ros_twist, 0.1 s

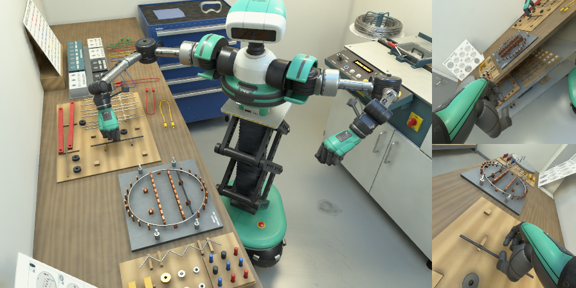R 472 -412 46, -15 0 -99, 66 74 -10, 4, tips 18 33 106, 18 61 108, 7 44 74, -10 40 66, -22 39 60. L 371 420 195, 1 0 -100, -68 73 -1, 5, tips 18 -32 106, 18 -61 108, 6 -44 74, -10 -41 66, -22 -39 59. Base. Camera 1314 505 965, -69 -37 -63, -48 88 1

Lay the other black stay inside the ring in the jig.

right_twist: {linear: {x: -0.026, y: -0.023, z: -0.078}, angular: {x: -0.01, y: 0.38, z: -0.02}}
right_gripper: {position: 0.003}
right_thumb: {thumb_x: 0.000, thumb_y: 0.000, thumb_z: 0.000}
right_index: {index_x: 0.000, index_y: 0.000, index_z: 0.000}
right_middle: {middle_x: 0.000, middle_y: 0.000, middle_z: 0.000}
right_ring: {ring_x: 0.000, ring_y: 0.000, ring_z: 0.000}
right_little: {little_x: 0.000, little_y: 0.000, little_z: 0.000}
left_twist: {linear: {x: 0.000, y: 0.000, z: 0.000}, angular: {x: 0.00, y: 0.00, z: 0.00}}
left_gripper: {position: 0.006}
left_thumb: {thumb_x: 0.000, thumb_y: 0.000, thumb_z: 0.000}
left_index: {index_x: 0.000, index_y: 0.000, index_z: 0.000}
left_middle: {middle_x: 0.000, middle_y: 0.000, middle_z: 0.000}
left_ring: {ring_x: 0.000, ring_y: 0.000, ring_z: 0.000}
left_little: {little_x: 0.000, little_y: 0.000, little_z: 0.000}
cmd_vel: {linear: {x: 0.000, y: 0.000}, angular: {z: 0.00}}
